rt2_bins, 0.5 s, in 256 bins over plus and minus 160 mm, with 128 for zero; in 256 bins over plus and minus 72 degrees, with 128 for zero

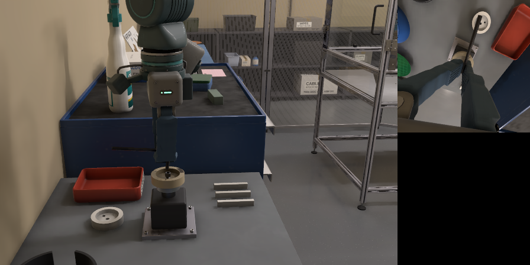R 522 -250 129, 1 -1 -100, 34 -94 1, 4. Camera 354 342 392, 17 -92 -34, -98 -18 0

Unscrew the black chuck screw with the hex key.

0 128 128 124 128 128 123 255
